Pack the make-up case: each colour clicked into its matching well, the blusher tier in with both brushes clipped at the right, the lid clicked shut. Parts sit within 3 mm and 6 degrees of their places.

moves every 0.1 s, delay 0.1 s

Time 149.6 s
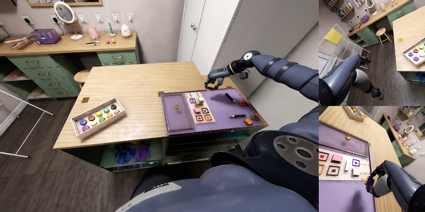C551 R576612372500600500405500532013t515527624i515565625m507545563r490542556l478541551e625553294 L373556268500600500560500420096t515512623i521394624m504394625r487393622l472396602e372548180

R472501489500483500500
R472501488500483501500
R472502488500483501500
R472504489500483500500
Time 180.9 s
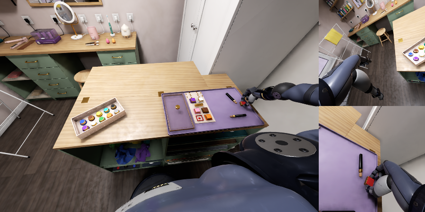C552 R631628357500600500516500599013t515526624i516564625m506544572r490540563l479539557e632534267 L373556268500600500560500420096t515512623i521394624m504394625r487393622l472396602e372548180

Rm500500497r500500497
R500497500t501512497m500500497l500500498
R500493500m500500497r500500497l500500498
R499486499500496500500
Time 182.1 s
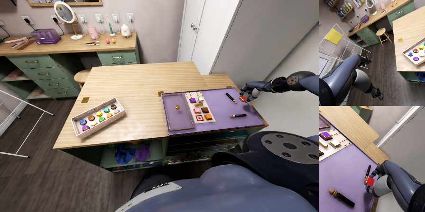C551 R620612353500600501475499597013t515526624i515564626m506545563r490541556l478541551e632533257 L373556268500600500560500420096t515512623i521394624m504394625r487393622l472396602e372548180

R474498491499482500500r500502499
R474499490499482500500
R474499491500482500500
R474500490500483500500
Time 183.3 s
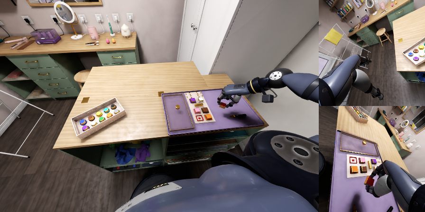C551 R585611340500600500412500548013t515526624i515564626m506545562r490543555l478542551e634542260 L373556268500600500560500420096t515512623i521394624m504394625r487393622l472396602e372548180

R474500491500482501500
R474500490500482500500
R474501490500483500500
R474502491500483500500
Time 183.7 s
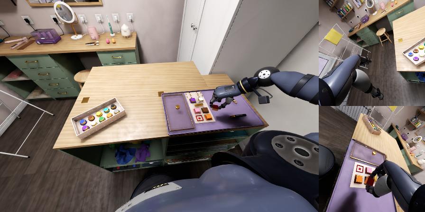C552 R574612336500600501403500523013t515526624i515564626m506545562r490543555l478542551e634544265 L373556268500600500560500420096t515512623i521394624m504394625r487393622l472396602e372548180

R474503491499482500500
R475505491499482500500
R477508492500484501500
R484509494500490501500
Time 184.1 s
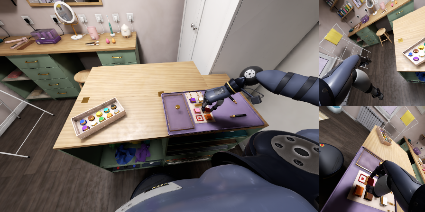C552 R562614332500600500400500494013t515526624i515564626m506545562r490543555l478542551e632547276 L373556268500600500560500420096t515512623i521394624m504394625r487393622l472396602e372548180

R491509496
R496505498
R499501499500500500500
hold
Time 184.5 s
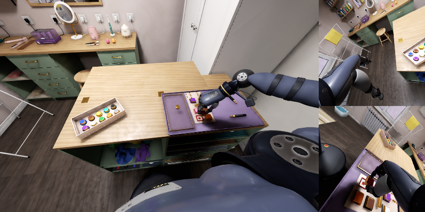C551 R559616331499600500400499490013t515526624i515564626m506545562r490543555l478542551e631548278 L373556268500600500560500420096t515512623i521394624m504394625r487393622l472396602e372548180

hold
R498510499505500495500t501513497i502486496
R496518498511500491500t501515496i502484495
R495517497512500491500
R497512498510500492500t501516496
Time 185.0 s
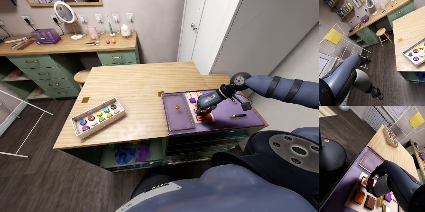C552 R558621331508599510401509490013t515526624i515564626m506545562r490543555l478542551e631548279 L373556268500600500560500420096t515512623i521394624m504394625r487393622l472396602e372548180

R499508498506500495500
R500506499
R499504499
R498502498
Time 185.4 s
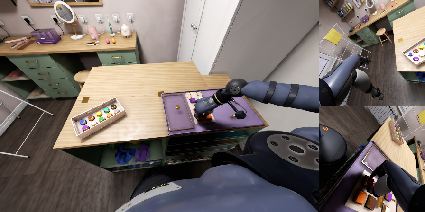C551 R558625330514598517402516491013t515527624i515564626m506545562r490543555l478542551e631548279 L373556268500600500560500420096t515512623i521394624m504394625r487393622l472396602e372548180

R498500498499500501500
R499500499498500502500
R501501500494500505500
R502503502491500507500
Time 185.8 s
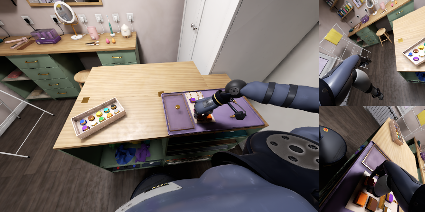C551 R557625330513598516401514491013t515527624i515564626m506545562r490543555l478542551e631548279 L373556268500600500560500420096t515512623i521394624m504394625r487393622l472396602e372548180

R503505504490500508500
R503505504491500508500
R502505503494500505500
R501505501
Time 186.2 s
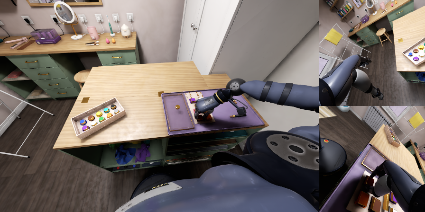C552 R558627330501600502400501490013t515527624i515564626m506545562r490543555l478542551e630549282 L373556268500600500560500420096t515512623i521394624m504394625r487393622l472396602e372548180

R501505501
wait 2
R501503501t500508498i501492498
R501501501t499500500i500500501
R501497501t500498500i500501500
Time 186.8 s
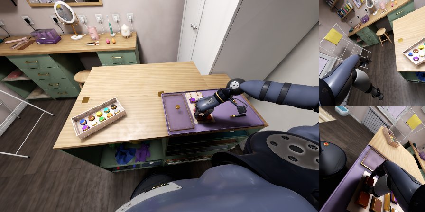C551 R558627331499600500400499490014t515526624i515565626m506545562r490543555l478542551e630549282 L373557268500600500560500420096t515512623i521394624m504394625r487393622l472396602e373548180

R501492500t500497500i500502500
R500487500t500497500i500503499
R500482500t500497500i500504500
R500477500t500499500i500504500m500499505r500498504l500499504
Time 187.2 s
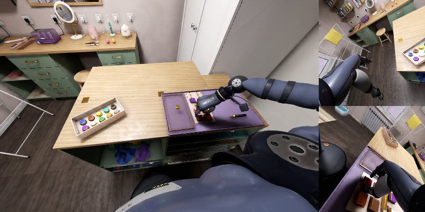C552 R558623331500600500400500490019t515523624i515568625m506545562r490543555l478542551e631549281 L373556268500600500560500420096t515512623i521394624m504394625r487393622l472396602e372548180

R500475499m500498507l500499503
R500480500m500499508r500498507l501498506
R500486500m500500506r500499504l501500503
R500493500m500500502r500500504l500500503
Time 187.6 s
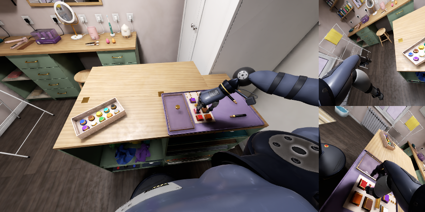C551 R558613331500600500400500490020t515522624i515571626m506543571r490541562l478540556e631547278 L373556268500600500560500420096t515512623i521394624m504394625r487393622l472396602e372548180

Rm500500502r500500502l500500502
Rm500500502r500500502
Rr500500502
Rl501500501
Rt500497501i500505501m499500505
Rt500486502i500515501m499505523
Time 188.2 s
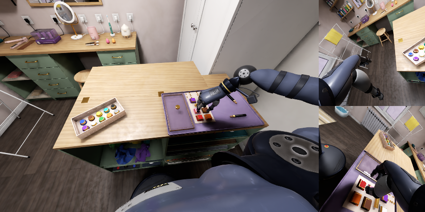C551 R558612331500600500400500490020t515522624i515571626m506543574r490541566l479540559e631547278 L373556268500600500560500420096t515512623i521394624m504394625r487393622l472396602e372548180

Rt500475501i503525500m498528544
Rt500472498i507527498m497552544
Rt500480497i508517498m499555525r500499500
Ri506508498m503533505
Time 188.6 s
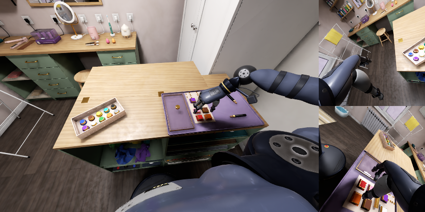C551 R558612331500600500400500490082t515494625i520601626m503582624r490541566l479540559e631547278 L373556268500600500560500420096t515512623i521394624m504394625r487393622l472396602e372548180

Ri502503499m503515499
hold
hold
Rm500501500
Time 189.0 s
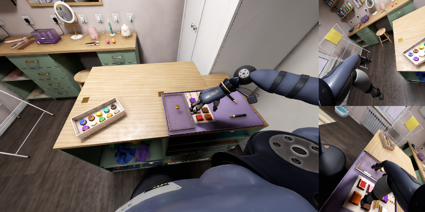C551 R558612331500600500400500490096t515488623i523605625m506606625r490540566l479540559e631547278 L373556268500600500560500420096t515512623i521394624m504394625r487393622l472396602e372548180

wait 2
R500496500
R501492501t500502501i500499500m500498500e501503498
R505488503500499500500
R510485508t500507501i500497500m500496500
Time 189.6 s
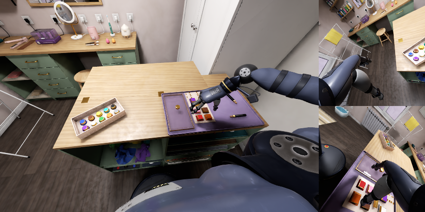C551 R558611331500600500401500490096t515488623i523604625m506606625r490540566l479540559e632548278 L373556268500600500560500420096t515512623i521394624m504394625r487393622l472396602e372548180

R521487518500498500500t500505501i501499499m500495500
R532492526500497500500t500506501i501496499m500491500
R538496531500496500500i501495498m500495500
R540498533500496500500t500506500i500495498m500492500
